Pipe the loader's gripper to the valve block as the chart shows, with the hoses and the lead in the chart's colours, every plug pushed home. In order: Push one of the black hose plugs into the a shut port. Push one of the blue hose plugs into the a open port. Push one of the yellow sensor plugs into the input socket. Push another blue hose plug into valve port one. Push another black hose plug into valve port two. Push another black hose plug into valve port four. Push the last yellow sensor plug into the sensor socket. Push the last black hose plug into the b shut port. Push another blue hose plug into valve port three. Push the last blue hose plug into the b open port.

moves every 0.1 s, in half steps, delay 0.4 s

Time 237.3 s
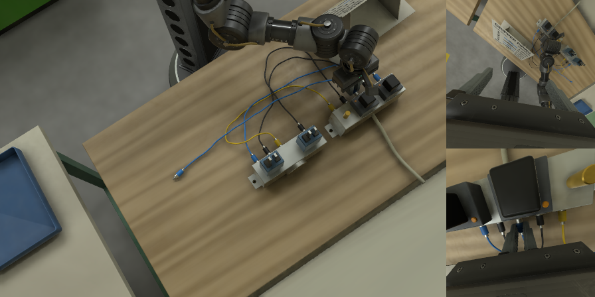C574 R569772368515598491417507445012e486722393 L566639417500600500452500412110e554558484

hold
R507498490
R510498489
R510498489
R510498489
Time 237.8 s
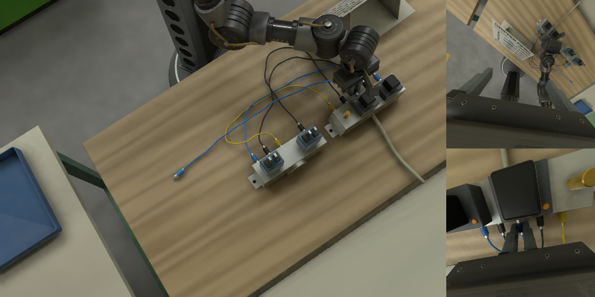C574 R569772368515599491417507445012e487722393 L566639417500600500452500412110e554558484

R511498488
R511498488
hold
R508498488
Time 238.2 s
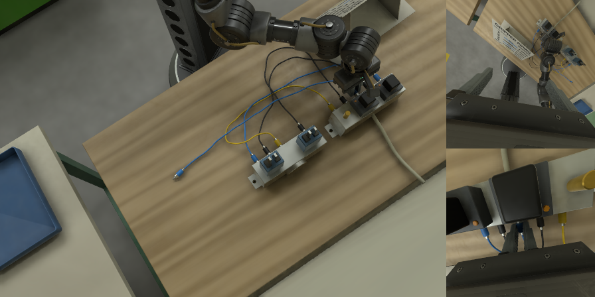C574 R569772368514599491417507445012e488722393 L566639418500600500452500412110e554558484

R509498487
R512496486
R513496482
hold
